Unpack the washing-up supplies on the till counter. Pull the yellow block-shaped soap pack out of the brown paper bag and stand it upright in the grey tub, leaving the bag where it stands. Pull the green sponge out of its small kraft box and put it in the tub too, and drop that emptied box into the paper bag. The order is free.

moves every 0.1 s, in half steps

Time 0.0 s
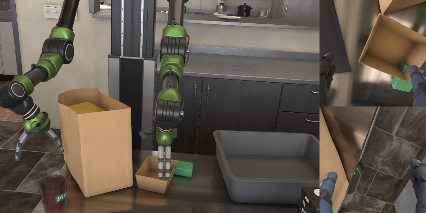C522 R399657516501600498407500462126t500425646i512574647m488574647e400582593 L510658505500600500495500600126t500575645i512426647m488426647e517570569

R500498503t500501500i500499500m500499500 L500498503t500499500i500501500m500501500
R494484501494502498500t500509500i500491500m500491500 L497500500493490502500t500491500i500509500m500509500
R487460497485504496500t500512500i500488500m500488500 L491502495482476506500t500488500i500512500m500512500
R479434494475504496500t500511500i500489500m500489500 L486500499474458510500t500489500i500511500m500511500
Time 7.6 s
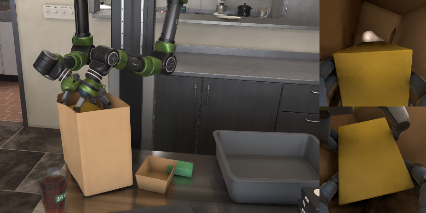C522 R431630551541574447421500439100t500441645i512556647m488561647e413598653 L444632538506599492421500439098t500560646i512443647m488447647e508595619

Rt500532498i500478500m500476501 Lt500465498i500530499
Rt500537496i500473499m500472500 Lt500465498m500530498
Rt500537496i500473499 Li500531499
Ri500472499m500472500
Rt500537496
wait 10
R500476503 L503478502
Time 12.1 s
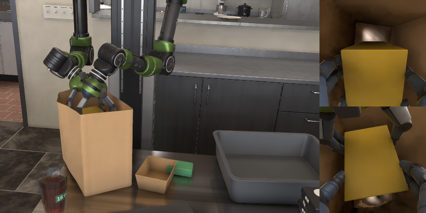C522 R439626541532574442412500452094t500445645i512555647m488557647e412598650 L449628526506599491412501452094t500558645i512446647m488448647e506593611

R500498500t500528498i500479500m500479500 L504498501t500473500i500521500m500522499
R500502500498498499500t500510501i500493501m500493501 L504502501499500502500t500491501i500507500m500507500
R500512500498494499500t500499500i500501500m500501500 L503512500499494502500t500501500i500499500m500499500
R499524502500490500500t500498500i500502500m500502500 L503524500499490502500t500502500i500498500m500498500
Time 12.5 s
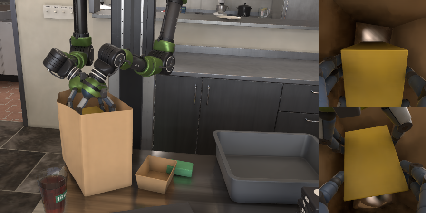C522 R439626541533574441413500451096t500444645i512556647m488558647e412598650 L449628526506599491413501451097t500560645i512445647m488447647e506593611

R500536503502488501500t500497500i500503500m500503500 L501534498500488503500t500503500i500497500m500497500
R500536503502486501500t500496500i500504500m500504500 L501536498500488503500t500503500i500496500m500496500
R500524503t500491500i500507500m500508500 L500524500500490503500t500506500i500493500m500490500
Rt500493500i500505500m500505500 Lt500503501m500492500
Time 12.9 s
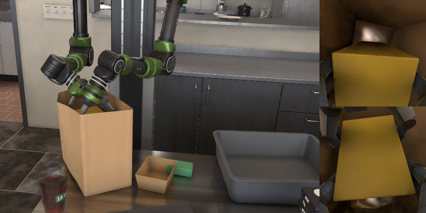C522 R439632541537574444416500445106t500439645i512561647m488562647e412598648 L450634525506599492416500445106t500564645i512441647m488442647e506594612

Rt500496500m500501499 L500502503
hold
Lt500499500
R502498501
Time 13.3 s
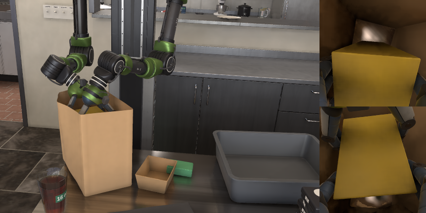C522 R439632541537574444417500444112t500434645i512563647m488563646e412598648 L449634525505599491417500444112t500565646i512437647m488437647e507594612

Rt500506500i500496499m500495500 Lt500496500i500504500m500505500
Rm500494500 Lt500496500
Rt500506500i500496499 Lt500496500
Rt500506500i500495500m500494500 Lt500496500i500504500m500505500
Rt500506500i500494500m500499500 Lt500496500m500505500
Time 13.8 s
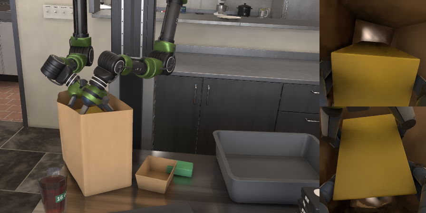C522 R439632541537574445417500445101t500441645i512559646m488558646e412598648 L449634525505599491417500444103t500561646i512441647m488441647e507594612

Rt500506500i500494500 Lt500501500i500504500m500505500
Rt500506501i500495501m500494501 Li500504500m500505500
Rt500519500i500485501m500483501 Lm500499500
Rt500532498i500475501m500473500 Li500499500m500501500
Rt500535497i500471500m500470500 Lt500487501i500508501m500509501
Rt500536496i500469499m500469499 Lt500473500i500518500m500520500
Lt500463498i500527499m500528499
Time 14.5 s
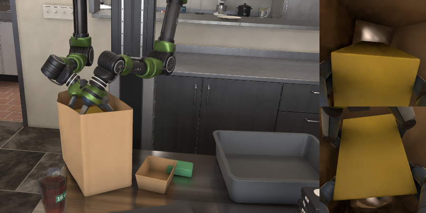C522 R439632541537574444417500445093t500446645i512556646m488556646e412598648 L449634525506599491417500444095t500557646i512445647m488445647e507594612

Lt500467498i500527499m500528499
Lt500466497i500529498m500531498
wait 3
R500496503 L502494501
R500492503 L502490501
R502484501 L502484501
R502476501 L502474501
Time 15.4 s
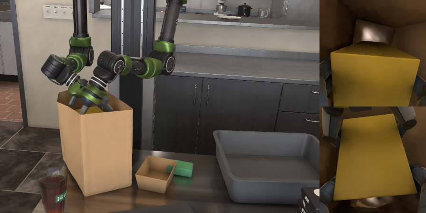C522 R439632541537575445417500445093t500446645i512556646m488556646e412598648 L449634525506599492417501444094t500556645i512446647m488446647e506594612

R500460503 L502460501
R500446503 L500444503
R502432507497502500500 L502430507497502500500
R504422511498504499500 L503412510497506500500
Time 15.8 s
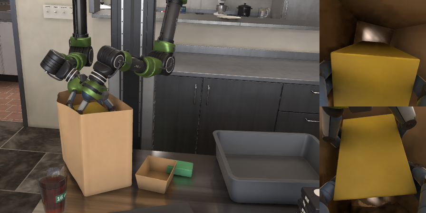C522 R439626541537575445417500445093t500446645i512556646m488556647e412598648 L449628525506599492417500444094t500557645i512446647m488446647e506593611

R504408514497506498500 L503404510497508500500
R506402512497508498500 L501400508497508500500
R504406511497508498500 L501406506497508500500
R503414510498508499500 L501412506497508500500
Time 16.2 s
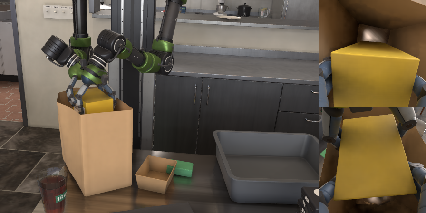C522 R439612542535574442415500448093t500446645i512556646m488556647e412598648 L450614526506599490415500448094t500556645i512446647m488446647e504592608

R502426507 L501422506
R502440507498504499500 L501438506498506499500
R502458507 L502458504
L502474504
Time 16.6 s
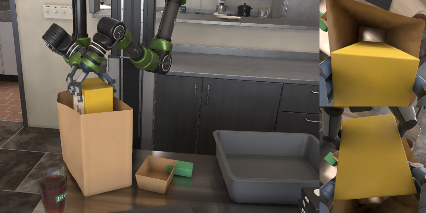C522 R440603542534573441413500450093t500446645i512556646m488556647e411598646 L449605526506599490413500450094t500557645i512446647m488446647e502591605

hold
hold
hold
R501476506498500499500 L502474504
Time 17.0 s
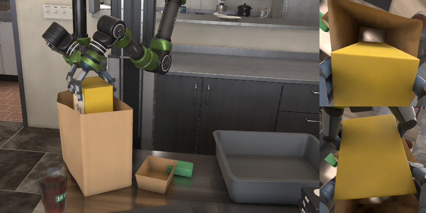C522 R440602542534573441413500451093t500446645i512556646m488556647e411598645 L449604526507599490413501450094t500556645i512446647m488446647e502590604

R501458506498502499500 L501456506497502500500
R501434506497504498500 L501432506497504500500
R502416507497506498500 L499414504497506500500
R503396505497506498500 L502394501496508499500
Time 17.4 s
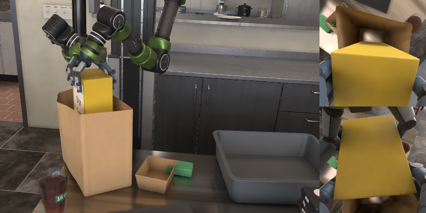C522 R440593542533572439412500453093t500446645i512556646m488556647e411598643 L449594526507599489412500452094t500556645i512446647m488446647e500589601

R506380502494506498500 L503376500496508499500
R510370497494506498500 L507366495494508498500
R515366491492506497500 L511362489494506498500
R519366482494504495500 L519362479494506498500
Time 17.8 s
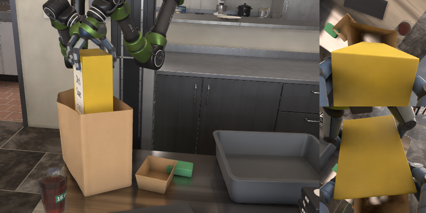C522 R441573541531570436410500456093t500446645i512556646m488556647e411597631 L450574524508599485411500455094t500556645i512446647m488446647e494583592

R526372470494502495500 L526366470492502497500
R539384454492496497500 L542378457492498497500
R550398440492492497500 L556392442492494497500
R564416428494488498500 L573410433493488499500
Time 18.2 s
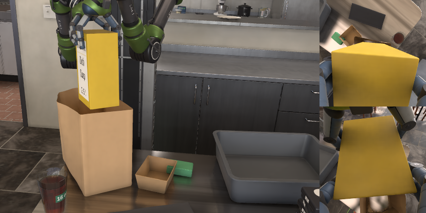C522 R446557534533568434411500455093t500446645i512556646m488556647e412591610 L455557517510598483411501454094t500557645i512446647m488446647e490572579

R576430423495484496500 L587426428494486498500
R588448424495480496500 L600444431494482498500
R596462430495478496500 L609458438494480498500
R604474442497478498500 L618470450494480498500
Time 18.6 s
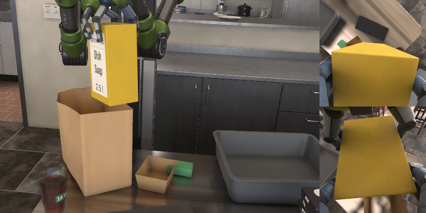C522 R460548520541566437416500446093t500446645i512556646m488556647e417583595 L470548504513597482416501446094t500556645i512446647m488446647e495566569

R610484451498478499500 L625480461496480499500
R615494463498480499500 L629492472497480500500
R618504473498480499500 L630502483497480500500
R618516486500480500500 L631514496497482500500
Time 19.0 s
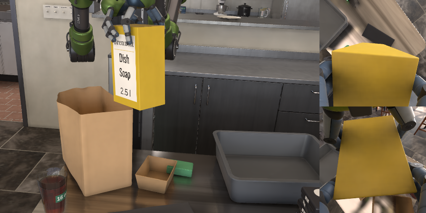C522 R481548511549566443424500435093t500446645i512556646m488556647e425577588 L494548497515597482424500435094t500557645i512446647m488446647e506565566

R615524499500482500500 L626522508500484500500
R614530511500484500500 L625530519500484500500
R611534521502484501500 L620534528502486501500
R609538530502486501500 L618536537500486503500
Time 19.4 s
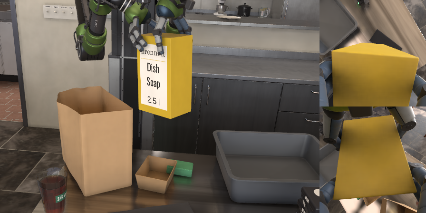C522 R501555512553567448430500428093t500446645i512556646m488556647e434575588 L515555498516598485431500428094t500557645i512446647m488446647e518571569

R607538536502486501500 L616538543500488503500
R606540540502488501500 L614540546502490501500
R605540544502488501500 L613540551502490501500
R604538549503488502500 L610538554503490502500
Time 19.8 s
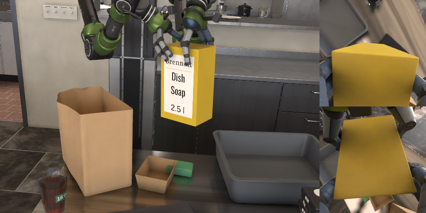C522 R517562516555569453435499424093t500446645i512556646m488556647e441575591 L532562504515598487435500424094t500557645i512446647m488446647e528577576

R603536550502488501500 L611536557502490504500
R603534553502488501500 L609536558502490504500
R603534553502490501500 L611534559502490504500
R604532556502490501500 L610532561500490503500
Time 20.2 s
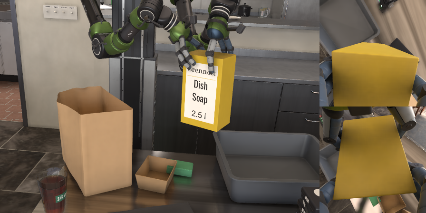C522 R536569524557571457440499420093t500446645i512556646m488556647e449574595 L551570513513599490440500420094t500557645i512446647m488446647e537582585

R602532558502490501500 L609530563502490501500
R602530558502490501500 L609530563502490501500
R601530559502490501500 L609530565500490503500
R603530560502490501500 L609530565500490503500
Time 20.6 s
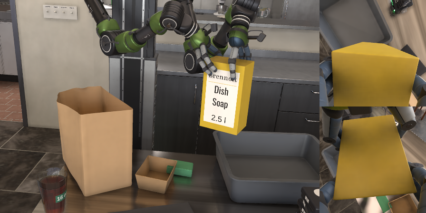C522 R556577534558572462446500416093t500446645i512556646m488556647e457571597 L572578523512599492446500416094t500557645i512446647m488446647e544585594

R603530560502490501500 L609530565500492503500
R600530561502490501500 L606530566502492501500
R600534561502490501500 L606534566500490503500
R597538561500490500500 L603538566500490503500
